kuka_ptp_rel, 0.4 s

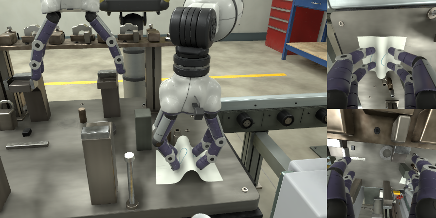R joints 88 33 -81 95 89 -98 -32, 720 -207 332, 0 0 -100, -7 100 0, 202, tips 29 -117 235, 29 116 235, -29 116 235, -29 -116 235. L joints 79 -3 -81 30 -103 85 -63, 933 70 136, 0 0 -100, -9 -100 0, 41, tips 29 34 234, 29 -33 233, -29 -33 233, -29 33 233. Torso joints 494. Camera 1518 -96 572, -88 15 -44, 17 99 0

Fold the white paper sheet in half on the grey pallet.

L: PTP_REL {A1 0.11, A2 0.08, A3 0.02, A4 0.18, A5 0.04, A6 0.13, A7 0.09}
L: GRIP(30.0)
L: SET_thumb({thumb_x 0.0, thumb_y -5.2, thumb_z -1.0})
L: SET_index({index_x 0.0, index_y 7.1, index_z -1.0})
L: SET_middle({middle_x 0.0, middle_y 6.2, middle_z -1.0})
L: SET_ring({ring_x 0.0, ring_y -6.3, ring_z -1.1})
